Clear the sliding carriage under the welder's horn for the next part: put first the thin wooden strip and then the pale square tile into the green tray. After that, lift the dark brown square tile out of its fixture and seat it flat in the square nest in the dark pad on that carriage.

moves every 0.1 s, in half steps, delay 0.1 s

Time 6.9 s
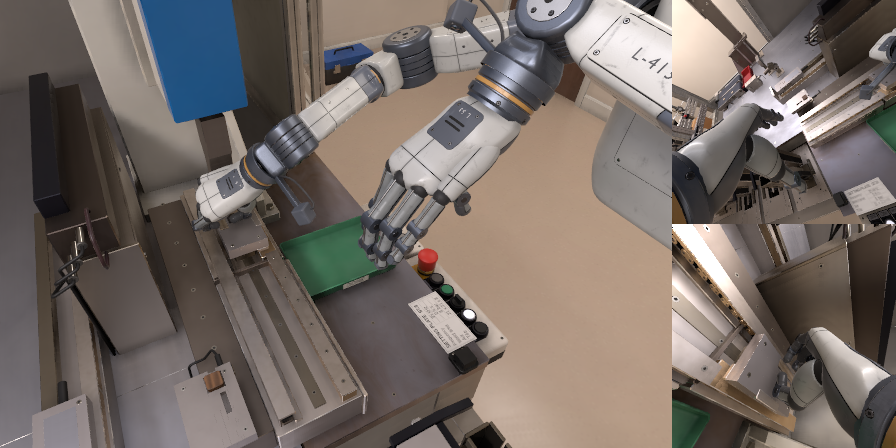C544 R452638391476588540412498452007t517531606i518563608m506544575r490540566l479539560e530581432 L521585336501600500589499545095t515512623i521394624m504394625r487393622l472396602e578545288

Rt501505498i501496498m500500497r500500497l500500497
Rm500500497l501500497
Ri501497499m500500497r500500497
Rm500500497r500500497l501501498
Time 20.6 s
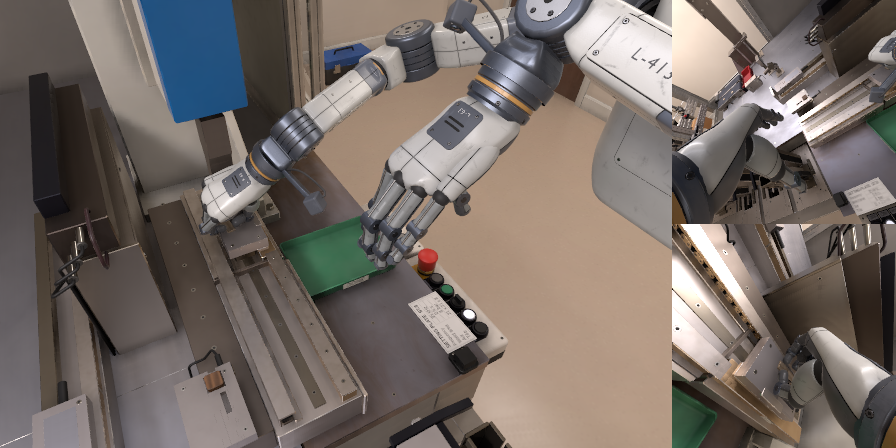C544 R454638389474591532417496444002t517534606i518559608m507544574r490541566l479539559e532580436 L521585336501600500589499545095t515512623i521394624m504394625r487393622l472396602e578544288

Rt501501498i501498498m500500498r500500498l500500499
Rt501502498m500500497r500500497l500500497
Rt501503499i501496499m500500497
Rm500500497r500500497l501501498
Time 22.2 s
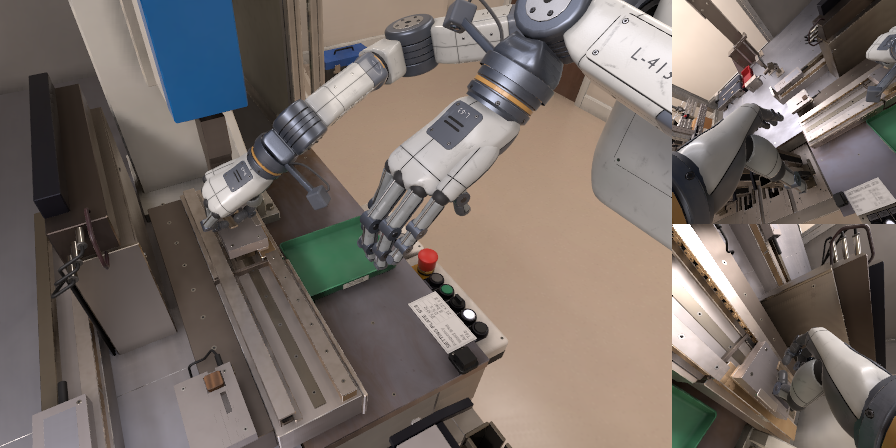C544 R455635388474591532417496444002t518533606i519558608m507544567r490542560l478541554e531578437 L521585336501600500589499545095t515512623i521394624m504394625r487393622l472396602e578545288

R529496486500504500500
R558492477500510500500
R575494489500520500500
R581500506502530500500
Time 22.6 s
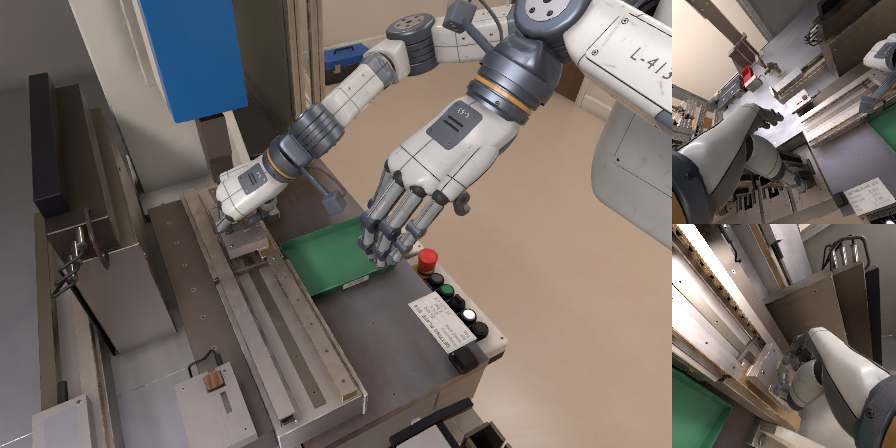C544 R464634385476591533415496448002t518534606i519558608m507544567r490542560l478541554e532578438 L521585336501600500589499545095t515512623i521394624m504394625r487393622l472396602e578545288

R582506514502536500500t500503499i500496499
R582510514502538500500i500496498
R583520516502538500500i500495498m500500499
R581536518502538500500t500505498m500500498r500500499l501500499
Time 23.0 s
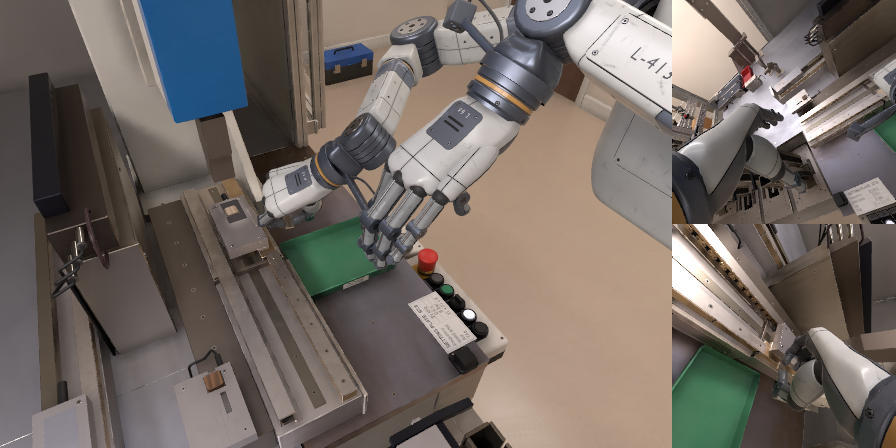C544 R484636388486591539403496475000t518535606i519555607m507544567r490542560l478541554e535582441 L521585336501600500589499545095t515512623i521394624m504394625r487393622l472396602e578545288

R577552519502536500500r500500498e507528491
R575560517502536500500t500502501i500498502m499500508r500498507l500498506e507532487
R571560518502534500500t500502501l500498506e510536485
R562554515502530500500t500503501i500498501
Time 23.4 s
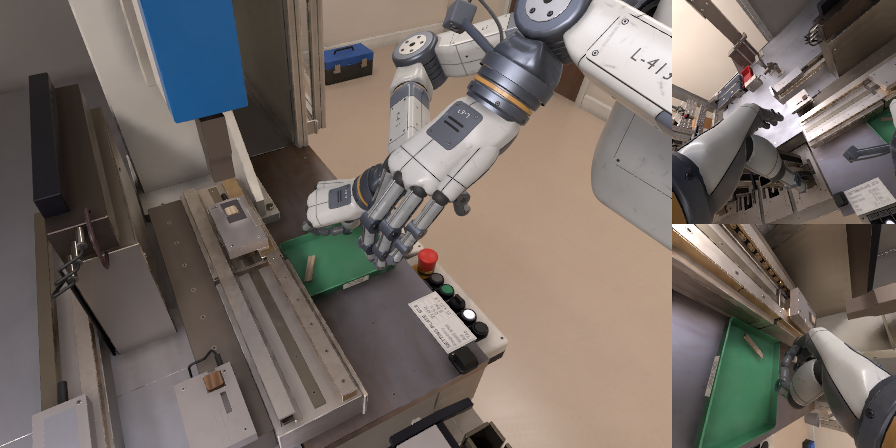C544 R499646392496591542400496499000t518538606i519552608m506543570r490540563l478539557e536587439 L521585336501600500589499545095t515512623i521394624m504394625r487393622l472396602e578545288

R542538511500520500500t499504500
R523522507500512498500t499500500
Rt500502498i501496497m500500499r500501499l501500499
R502502500t501503498i501495497m500500497r500500497l501500497
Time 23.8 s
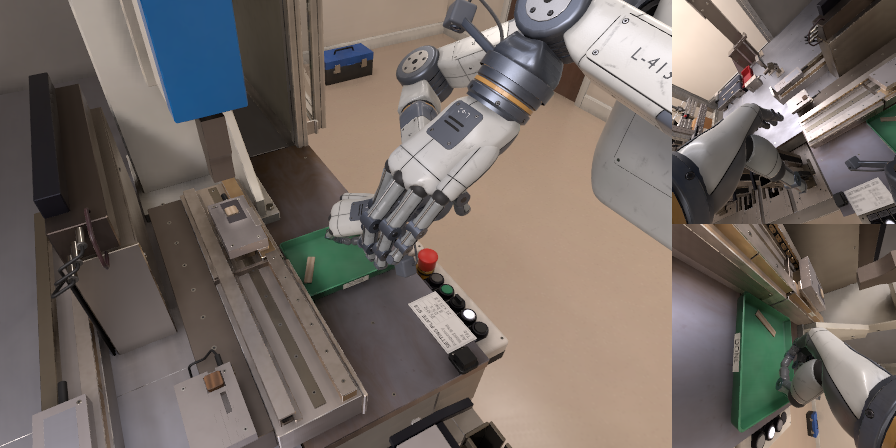C544 R507653394502591542401496512000t517540606i519552608m506544574r490540566l479539559e538593437 L521585336501600500589499545095t515512623i521394624m504394625r487393622l472396602e578545288

Rt501504498m500500497
Rm500500497r500500497l501500497
R498498500498502502500
R488490499491510507500t500499500i500501499l501500500
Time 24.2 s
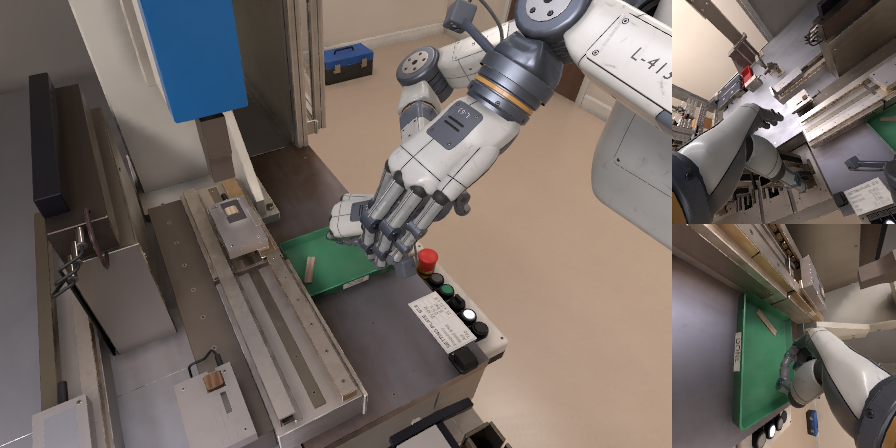C544 R507653394502591542401496513000t517540606i519551608m506544570r490540562l479539556e538593437 L521585336501600500589499545095t515512623i521394624m504394625r487393622l472396602e578545288

R478482501483518512500t500493501i499510500m500500502r500500502l500500502
R474478501480520515500t500489501i498516500l500500503
R474478501480522515500t500489500m500500502r500500502l500500503
R474478499480522515500t500492500i499507500m500500502r500500502
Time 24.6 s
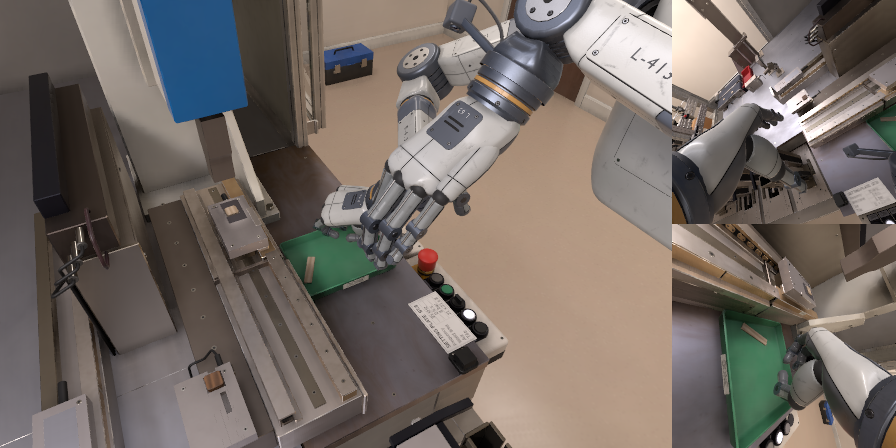C544 R502648394498596529405489529009t517530607i518565608m506544572r490540564l479539558e539591439 L521585336501600500589499545095t515512623i521394624m504394625r487393622l472396602e578545288

R474480499480522515500t500496500m500500502
R474480499478522515500m500500502
R476480501478522515500
R476480501480522515500
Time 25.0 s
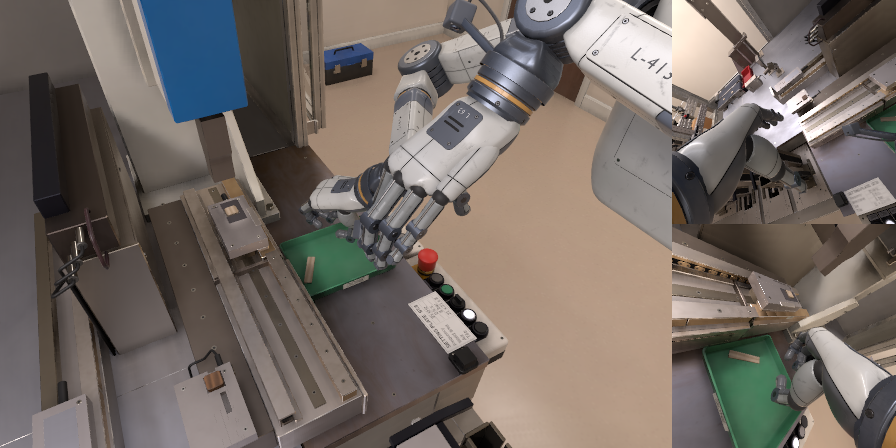C544 R496645393492599515411486544014t517526607i517567608m506543574r490540566l479539559e539591440 L521585336501600500589499545095t515512623i521394624m504394625r487393622l472396602e578545288

R474478499480522515500
R474478499480524515500
R476480501480524515500e496494500
R476480499480522515500
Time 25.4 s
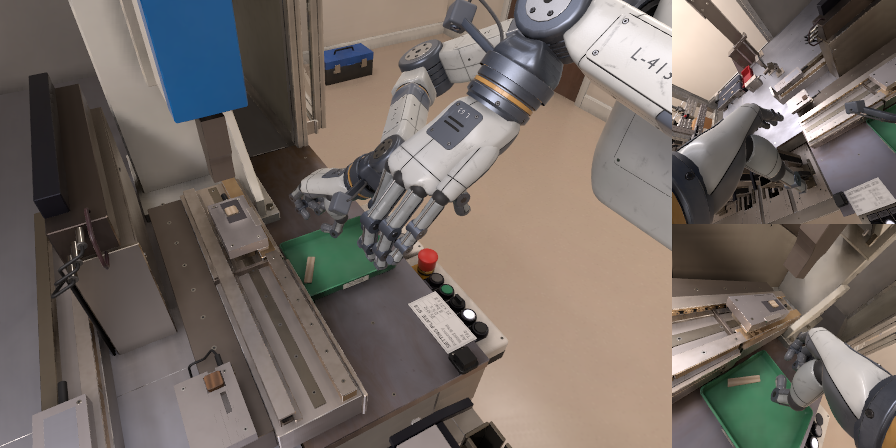C544 R490640392482598500424486563014t517526607i517567608m506543574r490540566l479539559e539590441 L521585336501600500589499545095t515512623i521394624m504394625r487393622l472396602e578545288

R474480499480522515500
R468484504480522515500
R457486509480522515500
R442490517478522515500
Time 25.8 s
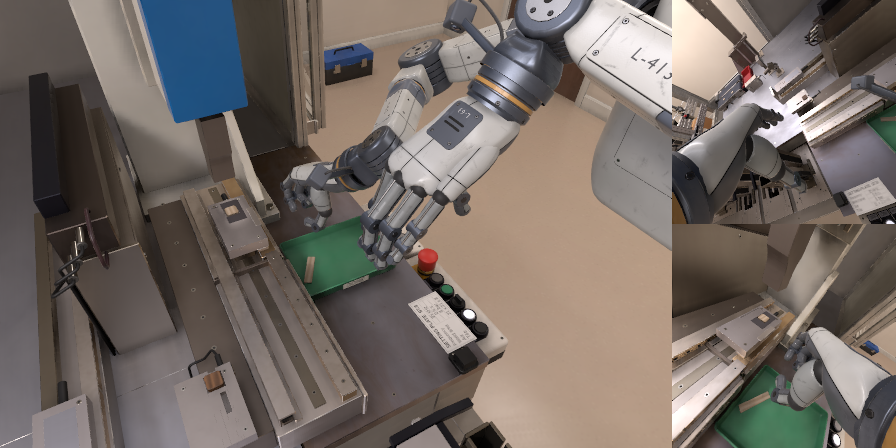C544 R482636393471595489437489577014t517526607i517567608m506543574r490540566l479539559e539590441 L521585336501600500589499545095t515512623i521394624m504394625r487393622l472396602e578545288

R430496522480520515500
R429500527481518512500
R434500524485516510500
R454500518489512507500
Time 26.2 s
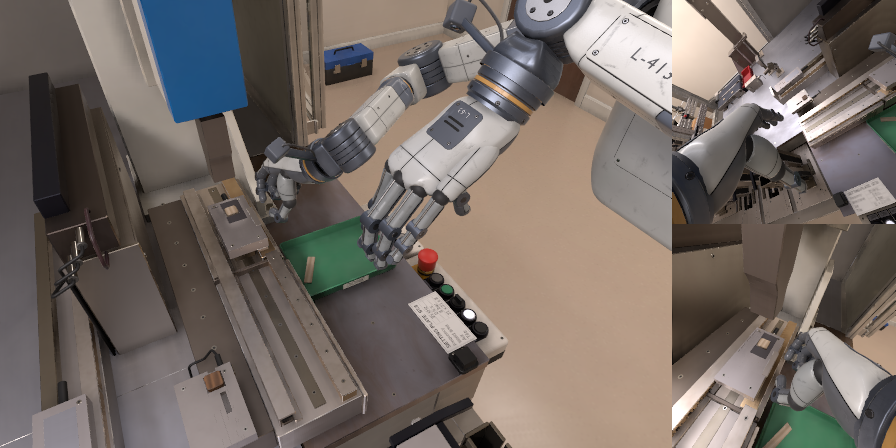C544 R468635397461590482449495586014t517526607i517567608m506543574r490540566l479539559e539590440 L521585336501600500589499545095t515512623i521394624m504394625r487393622l472396602e578545288

R473500511495506507500
R487500506498504504500
R494500503
hold
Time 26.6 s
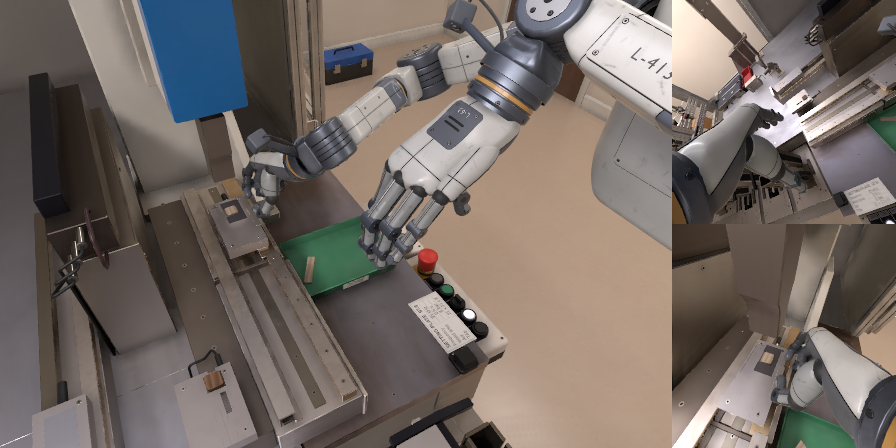C544 R462635399457588480453497588014t517526607i517567608m506543574r490540566l479539559e538591439 L521585336501600500589499545095t515512623i521394624m504394625r487393622l472396602e578545288

hold
R500500500
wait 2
R486504500
R472506501498500500500
R466506502
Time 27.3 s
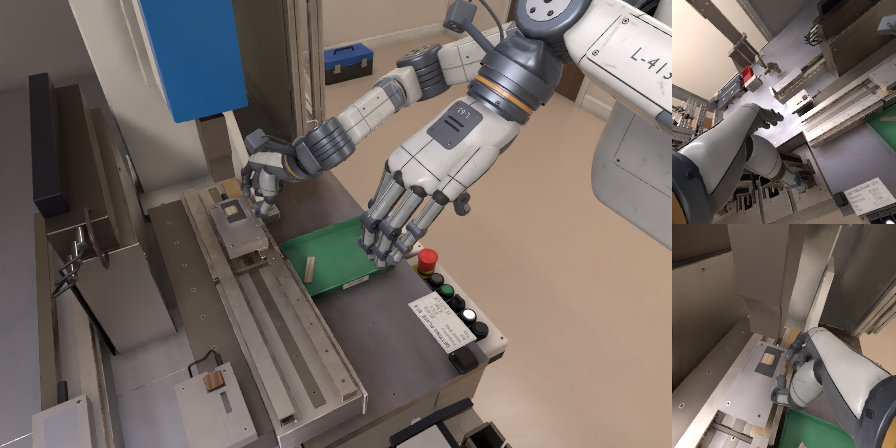C544 R461635399457588481453497588014t517526607i517567608m506543574r490540566l479539559e538591438 L521585336501600500589499545095t515512623i521394624m504394625r487393622l472396602e578545288

R466506502
R475506497
R483506494
R491508495
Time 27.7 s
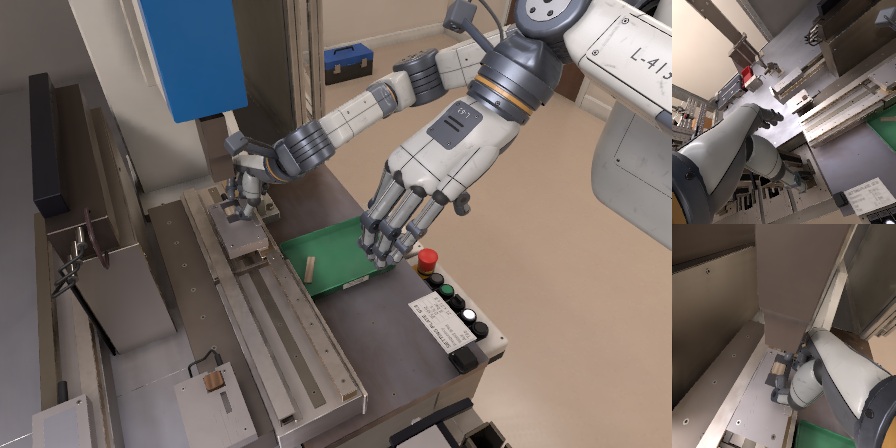C544 R454637399457588480453497588014t517526607i517567608m506543574r490540566l479539559e535591433 L521585336501600500589499545095t515512623i521394624m504394625r487393622l472396602e578545288

R496512497
R498510500500500500500
R500508502
R500508502
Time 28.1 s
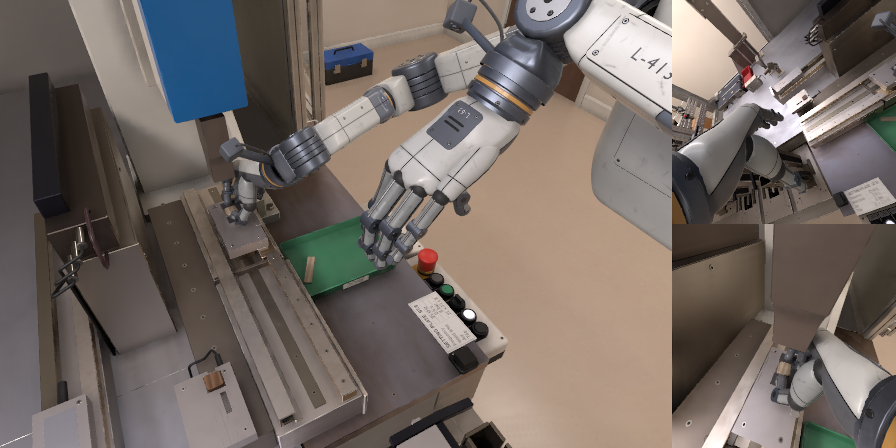C544 R453639398457588480453497588014t517526606i517567608m506543574r490540566l479539559e535592432 L521585336501600500589499545095t515512623i521394624m504394625r487393622l472396602e578545288

hold
hold
R500506500t500505500i501495500
R502504500
R502502500i500495500
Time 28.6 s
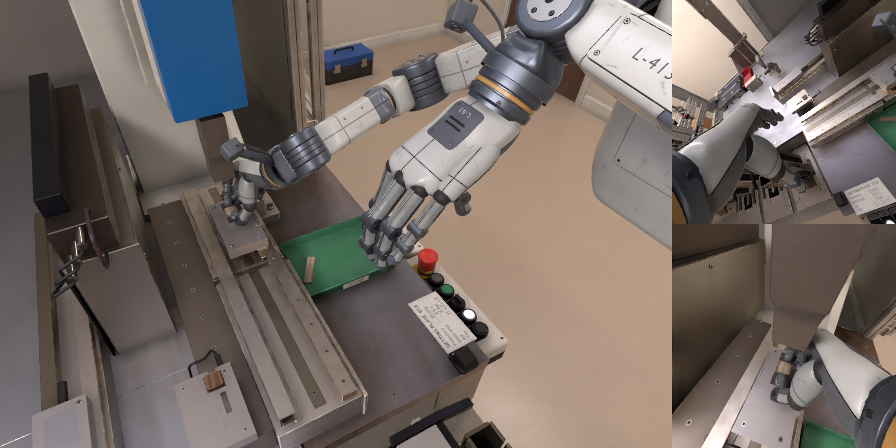C544 R453639398457588479453498588011t518528606i518565608m506543574r490540566l479539559e535592432 L521585336501600500589499545095t515512623i521394624m504394625r487393622l472396602e578545288

R500500502
Rt499501501i499500500
Rt499498500i500499499
Rt499500499i501496498m500500499r500501499l500500499
